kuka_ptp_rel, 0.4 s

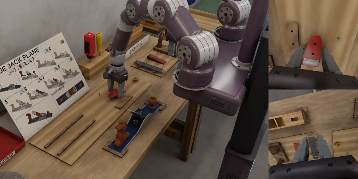R joints 15 29 29 122 1 0 -16, 320 -257 1016, 0 0 -100, 0 100 0, 28. L joints -23 60 35 61 -5 25 -71, 462 29 889, 0 4 -100, 99 -14 -1, 49. Torso joints 894. Base. Camera -217 1101 1836, 38 -71 -59, -86 -51 5

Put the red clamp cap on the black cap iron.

R: PTP_REL {A1 -0.06, A2 0.11, A3 -0.10, A4 -0.08, A5 0.04, A6 0.10, A7 0.02}
L: PTP_REL {A1 -11.74, A2 -11.22, A3 11.41, A4 7.70, A5 -28.05, A6 9.54, A7 41.34}
L: GRIP(39.2)
